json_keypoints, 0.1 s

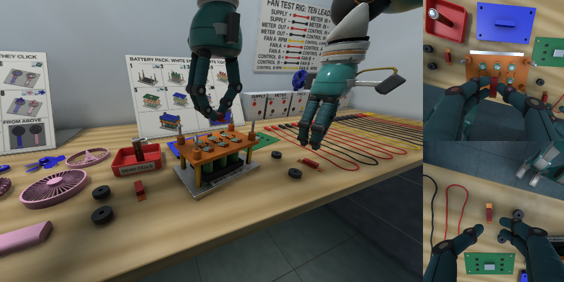R 455 -267 73, 0 0 -100, -51 86 0, 26, tips 0 -26 145, 12 18 147, -12 18 147. L 458 -46 141, -1 1 -100, 46 -89 -1, 8, tips 0 13 145, 12 -12 147, -12 -13 146. Head -6 25. Camera 195 -10 201, 90 -9 -42, -10 -99 0
{"right": {"points": [455.8, -267.2, 192.6, 467.3, -286.8, 72.5, 443.4, -246.9, 72.7], "thumb": [0.0, -25.6, 145.5], "index": [11.5, 18.1, 146.6], "middle": [-11.5, 17.9, 146.5]}, "left": {"points": [458.5, -46.9, 261.2, 464.3, -58.7, 141.1, 451.3, -33.8, 141.3], "thumb": [0.0, 13.0, 145.2], "index": [11.5, -11.7, 146.8], "middle": [-11.5, -12.6, 146.2]}, "head": [-0.104, 0.436]}

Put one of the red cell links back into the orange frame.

{"right": {"points": [455.9, -275.2, 181.6, 464.6, -292.1, 61.5, 446.4, -257.7, 61.6], "thumb": [0.0, -18.6, 144.4], "index": [11.5, 15.1, 145.6], "middle": [-11.5, 14.9, 145.5]}, "left": {"points": [463.2, -50.0, 240.2, 468.2, -58.7, 120.2, 459.0, -41.0, 120.2], "thumb": [0.0, 2.5, 140.0], "index": [11.5, -2.0, 143.3], "middle": [-11.5, -3.9, 143.1]}}
